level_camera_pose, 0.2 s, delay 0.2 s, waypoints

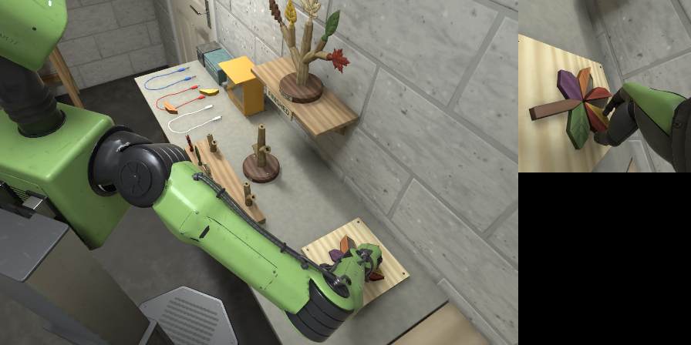R 323 936 406, 36 92 -15, 41 -1 91, 21, tips 15 22 125, 15 72 125, 6 43 74, -10 40 66. Base. Camera 986, 0 77 64, 100 0 0
R581734351536592485541499591021t500500500i500500500m500500500r500500500 B500500500

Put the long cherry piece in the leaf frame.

R582730351542586472551502586022t500499500r500500499
